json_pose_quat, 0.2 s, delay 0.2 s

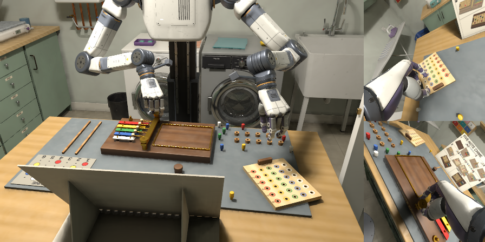R 345 -53 933, 1 0 -100, 88 48 0, 9, tips 5 31 124, 21 66 125, 6 45 69, -10 42 61, -22 41 56. L 561 342 988, 0 0 -100, -91 -41 1, 12, tips 11 -26 124, 21 -72 125, 6 -34 78, -12 -67 121, -18 -33 68. Base. Camera 1418 181 1490, -87 -11 -48, -12 99 -2
{"right": {"position": [0.345, -0.053, 0.933], "rotation": [0.003, 0.510, 0.860, 0.000], "gripper": 0.009, "thumb": [0.005, 0.031, 0.124], "index": [0.021, 0.066, 0.125], "middle": [0.006, 0.045, 0.069], "ring": [-0.010, 0.042, 0.061], "little": [-0.022, 0.041, 0.056]}, "left": {"position": [0.561, 0.342, 0.988], "rotation": [0.002, 0.839, -0.544, -0.002], "gripper": 0.012, "thumb": [0.011, -0.026, 0.124], "index": [0.021, -0.072, 0.125], "middle": [0.006, -0.034, 0.078], "ring": [-0.012, -0.067, 0.121], "little": [-0.018, -0.033, 0.068]}, "base": [0.000, 0.000, 0.000]}

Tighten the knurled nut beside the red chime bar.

{"right": {"position": [0.346, -0.054, 0.934], "rotation": [0.003, 0.513, 0.859, 0.000], "gripper": 0.018, "thumb": [0.011, 0.025, 0.124], "index": [0.019, 0.071, 0.125], "middle": [0.006, 0.045, 0.070], "little": [-0.021, 0.041, 0.055]}, "left": {"position": [0.561, 0.341, 0.988], "ring": [-0.012, -0.066, 0.121]}}
